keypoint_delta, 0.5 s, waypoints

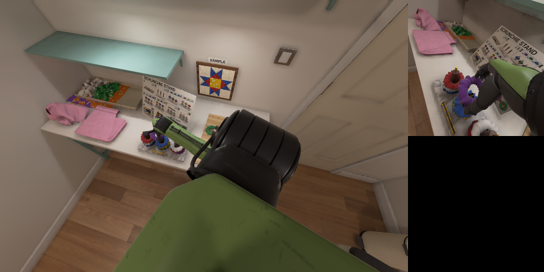R -270 678 409, -23 97 -9, -37 0 93, 79, tips 15 -1 125, 23 94 126, 6 93 126, -10 42 56. Base. Head -58 60. Camera 1611, 0 87 50, 100 0 0

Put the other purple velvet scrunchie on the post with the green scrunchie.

R500551500497501513503500483t499510501i501495501m500495500r499501499 B500500500
